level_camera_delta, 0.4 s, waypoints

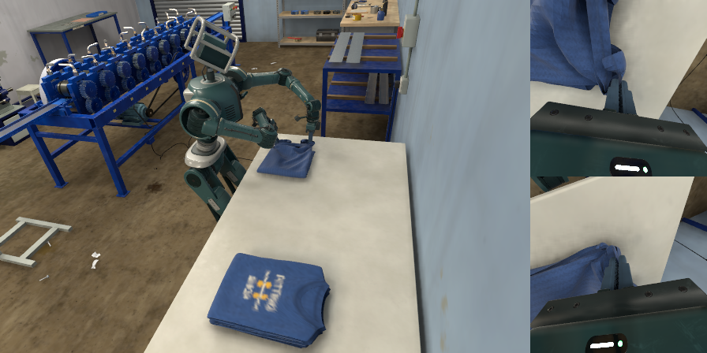R -1 971 1709, 40 90 19, 26 -31 91, 4. L 188 970 1690, -8 100 1, 27 1 96, 3. Base. Camera 1817, -4 58 81, 100 7 0

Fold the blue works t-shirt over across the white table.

R500500500500500500512 L500500500500500500513 B500500500
